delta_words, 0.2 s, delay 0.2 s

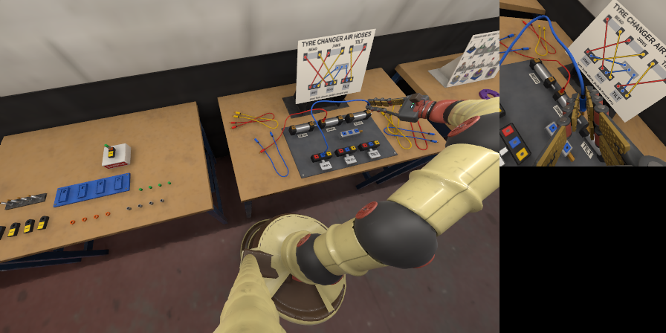R 563 581 578, -52 54 66, 43 -51 75, 12. Base. Camera 864, 0 91 42, 100 0 0

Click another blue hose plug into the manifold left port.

R right 71 down 102 away 5 tipnear 3 cw 14 tipleft 26 close 12 B500500500
